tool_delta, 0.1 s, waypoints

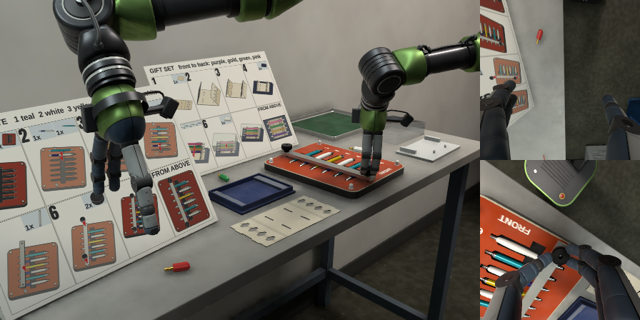R 292 390 1016, -2 100 -5, -17 -5 -99, 18, tips 0 -19 145, 12 17 146, -12 16 147. L -151 262 562, 0 100 0, 57 -1 -82, 126, tips 0 75 145, 12 -74 147, -12 -74 147. Base. Camera 449, 0 34 94, 100 1 0

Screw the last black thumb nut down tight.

R503500500501497594486t500509497i500496499m500496499 L500501499500500501500 B501500500
